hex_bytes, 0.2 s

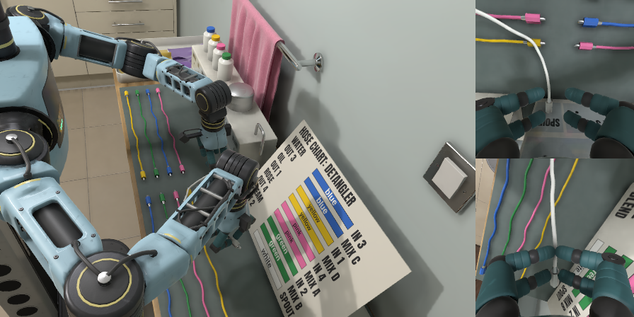R 47 701 460, 0 100 0, 70 0 72, 0, tips 19 -7 109, 19 8 109, -19 12 109, -19 -12 109. L 4 721 723, 4 100 2, -36 0 93, 24, tips 19 20 109, 19 -20 109, -19 -20 109, -19 20 109. Base. Camera 1590, 7 69 72, 99 -10 0

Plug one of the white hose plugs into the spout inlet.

7A180384B8058088FAFFF8008008008008008008008008008008008008998A778580480873DC9B800800800800800800800800800800800800800800800
